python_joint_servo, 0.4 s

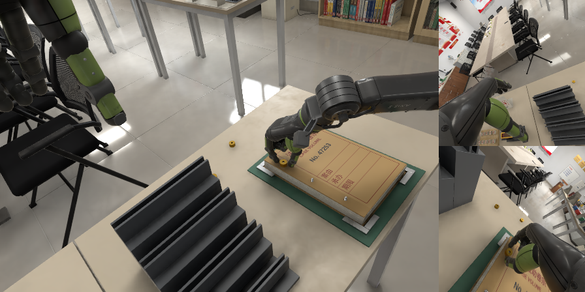R joints 38 65 -40 115 -133 73 -134, 484 -330 48, 0 -1 -100, 100 -9 0, 10, tips 13 30 125, 18 65 125, 7 45 69, -10 42 61, -22 41 56. L joints 113 7 -53 68 61 -115 50, 515 30 450, 0 0 -100, -100 0 0, 96, tips 15 12 123, 21 -106 124, 4 -106 125, -13 -107 122, -28 -104 102. Torso joints 331. Camera 270 132 567, 49 -57 -66, -83 -53 -16
right.servo_j([0.671, 1.140, -0.693, 2.008, -2.326, 1.277, -2.334])
right.gripper.move(0.010)
right.move_thumb(0.013, 0.030, 0.125)
right.move_index(0.018, 0.065, 0.125)
right.move_middle(0.007, 0.045, 0.069)
right.move_ring(-0.010, 0.042, 0.061)
right.move_little(-0.022, 0.041, 0.056)
left.servo_j([1.969, 0.118, -0.928, 1.180, 1.066, -2.008, 0.866])
left.gripper.move(0.096)
left.move_thumb(0.015, 0.012, 0.123)
left.move_index(0.021, -0.106, 0.124)
left.move_middle(0.004, -0.106, 0.125)
left.move_ring(-0.013, -0.107, 0.122)
left.move_little(-0.028, -0.104, 0.102)
torso.move(0.331)

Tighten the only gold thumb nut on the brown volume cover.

right.gripper.move(0.000)
right.move_thumb(0.006, 0.043, 0.123)
right.move_index(0.025, 0.053, 0.123)
right.move_ring(-0.010, 0.042, 0.062)
left.servo_j([1.969, 0.117, -0.928, 1.179, 1.066, -2.008, 0.866])
